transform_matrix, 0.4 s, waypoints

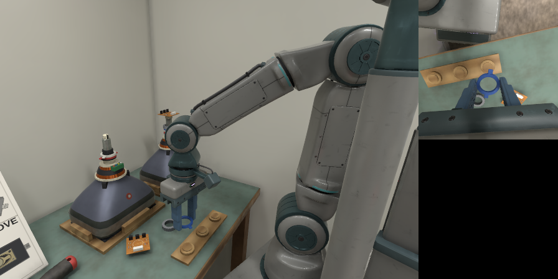R 259 200 862, 1 1 -100, -18 98 0, 41. Camera -140 489 1247, 69 -64 -33, -67 -74 2
matrix: -0.983 -0.183 0.006 0.259 -0.183 0.983 0.005 0.200 -0.007 0.004 -1.000 0.862; gripper: 0.041

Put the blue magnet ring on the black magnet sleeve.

matrix: -0.999 -0.053 0.000 0.356 -0.053 0.999 -0.003 0.231 0.000 -0.003 -1.000 0.980; gripper: 0.035
